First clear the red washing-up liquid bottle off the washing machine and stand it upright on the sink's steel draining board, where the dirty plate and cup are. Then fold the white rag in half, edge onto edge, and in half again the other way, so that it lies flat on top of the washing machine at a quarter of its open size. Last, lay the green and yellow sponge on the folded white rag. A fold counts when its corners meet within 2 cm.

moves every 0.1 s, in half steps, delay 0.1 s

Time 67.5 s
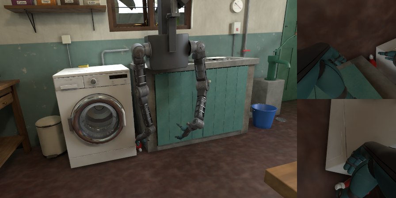C516 R471722630506594533403498523043t515517624i521577625m507574625r488577622e481589618 L552679608435507576512402518096t515512623i521394624m504394625r487393622e612588637

R522500478m496505500
R525502464m497502500
R519502464m500499500
R505500484m502498500
hold
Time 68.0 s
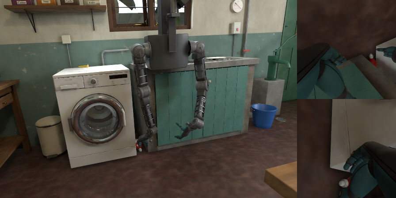C516 R476722624506594533403497525045t515517624i521577625m502578625r488577622e484589613 L552679609435506576512402518096t515512623i521394624m504394625r487393622e612588637

hold
hold
R502500496
R502504496e492506499 L500504498
R500518500e492518499 L500518500e502518496
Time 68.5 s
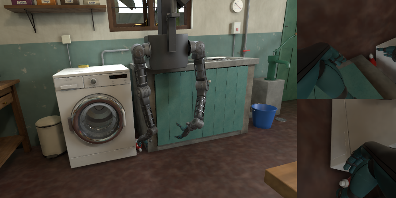C516 R476722624506594533403497525045t515517624i521577625m504577625r488577622e484589613 L551679610435506576512402518096t515512623i521394624m504394625r487393622e612589637

R498536502e498534496 L500536502e502534496
R500548502e511544487 L500546500e500544496
R504550498e511546485 L500548500e498546498
R502542498e491544511 L500540498e502544502
R500526500e484530519 L500524498
